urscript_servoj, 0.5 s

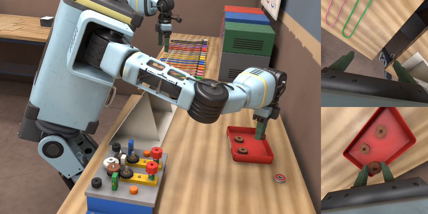R joints 91 41 -69 73 72 -93 -102, 587 -330 87, -1 -1 -100, 76 65 -1, 36. L joints 114 75 -86 117 -87 95 -137, 411 381 208, 0 0 -100, 0 -100 0, 110. Torso joints 444. Base. Camera -34 -1161 654, 25 86 -45, 97 -25 6
servoj([1.5870, 0.7214, -1.1993, 1.2827, 1.2650, -1.6151, -1.7773]) # right
rq_move(172) # right
servoj([1.9979, 1.3109, -1.5018, 2.0503, -1.5115, 1.6607, -2.3982]) # left
rq_move(0) # left
set_torso([0.444])
set_base([0.000, 0.000, 0.0000])

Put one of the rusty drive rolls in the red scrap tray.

servoj([1.5389, 0.7001, -1.2086, 1.2294, 1.2375, -1.5513, -1.8055]) # right
rq_move(255) # right
